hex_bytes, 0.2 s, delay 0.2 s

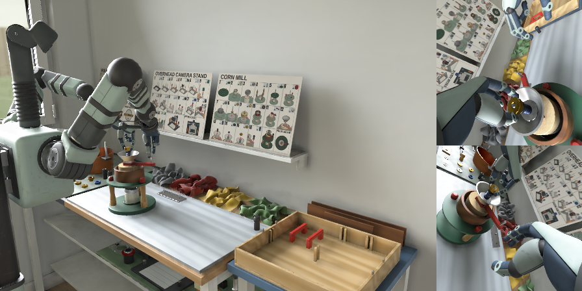R -261 374 1350, 0 100 0, 2 0 100, 39, tips 13 13 105, 20 65 106, 5 65 105, -8 34 55. L -378 386 1481, 0 100 0, -98 0 -21, 7, tips 1 -25 104, 25 -53 106, 6 -37 58, -8 -35 52. Base. Camera 657, 0 25 97, 100 1 0

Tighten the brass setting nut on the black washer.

800800800800800800836800800800800800800800800800800800800800800800800800800E137F882D8038127EB7FF800800800800800800800800800
